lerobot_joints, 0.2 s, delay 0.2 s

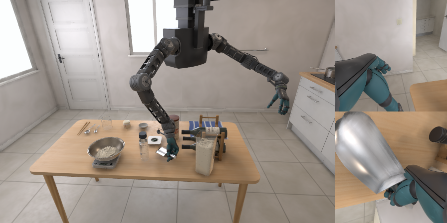R joints 40 60 -117 93 -18 -50 12, 322 -453 69, 51 -75 -42, 24 59 -77, 0, tips 16 52 121, 25 52 126, 5 40 119, -10 43 55. L joints 50 40 -58 74 95 -44 -13, 638 154 350, -11 -44 -89, -86 50 -14, 96, tips 15 12 123, 21 -106 124, 4 -106 125, -13 -107 122. Torso joints 652. Base. Camera 1103 -1053 889, -71 55 -44, 62 79 -2
{"right_j1.pos": 40.4, "right_j2.pos": 59.5, "right_j3.pos": -116.8, "right_j4.pos": 93.1, "right_j5.pos": -17.7, "right_j6.pos": -50.4, "right_j7.pos": 11.9, "right_grip.pos": 0, "right_thumb_x.pos": 16.5, "right_thumb_y.pos": 52.2, "right_thumb_z.pos": 120.5, "right_index_x.pos": 24.6, "right_index_y.pos": 51.9, "right_index_z.pos": 126.0, "right_middle_x.pos": 5.0, "right_middle_y.pos": 39.7, "right_middle_z.pos": 118.7, "right_ring_x.pos": -10.3, "right_ring_y.pos": 43.1, "right_ring_z.pos": 55.4, "left_j1.pos": 49.8, "left_j2.pos": 39.8, "left_j3.pos": -57.7, "left_j4.pos": 73.9, "left_j5.pos": 95.0, "left_j6.pos": -43.6, "left_j7.pos": -12.8, "left_grip.pos": 100, "left_thumb_x.pos": 15.0, "left_thumb_y.pos": 12.0, "left_thumb_z.pos": 123.1, "left_index_x.pos": 21.1, "left_index_y.pos": -105.7, "left_index_z.pos": 124.2, "left_middle_x.pos": 4.0, "left_middle_y.pos": -106.2, "left_middle_z.pos": 125.3, "left_ring_x.pos": -12.5, "left_ring_y.pos": -106.9, "left_ring_z.pos": 121.5, "t1.pos": 652.1, "forward.pos": 0.0, "left.pos": 0.0, "turn_left.pos": 0.0}

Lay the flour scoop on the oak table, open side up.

{"right_j1.pos": 39.9, "right_j2.pos": 57.2, "right_j3.pos": -117.0, "right_j4.pos": 88.1, "right_j5.pos": -14.9, "right_j6.pos": -43.7, "right_j7.pos": 10.6, "right_grip.pos": 0, "right_thumb_x.pos": 28.4, "right_thumb_y.pos": 74.6, "right_thumb_z.pos": 106.8, "right_index_x.pos": 16.9, "right_index_y.pos": 26.7, "right_index_z.pos": 112.5, "right_middle_x.pos": 5.0, "right_middle_y.pos": 37.0, "right_middle_z.pos": 116.9, "right_ring_x.pos": -10.3, "right_ring_y.pos": 42.6, "right_ring_z.pos": 55.9, "left_j1.pos": 49.8, "left_j2.pos": 39.8, "left_j3.pos": -57.8, "left_j4.pos": 73.9, "left_j5.pos": 95.0, "left_j6.pos": -43.6, "left_j7.pos": -12.8, "left_grip.pos": 100, "left_thumb_x.pos": 15.0, "left_thumb_y.pos": 11.9, "left_thumb_z.pos": 123.1, "left_index_x.pos": 21.1, "left_index_y.pos": -105.6, "left_index_z.pos": 124.2, "left_middle_x.pos": 4.0, "left_middle_y.pos": -106.2, "left_middle_z.pos": 125.3, "left_ring_x.pos": -12.6, "left_ring_y.pos": -106.9, "left_ring_z.pos": 121.5, "t1.pos": 652.2, "forward.pos": 0.1, "left.pos": -0.1, "turn_left.pos": 0.0}
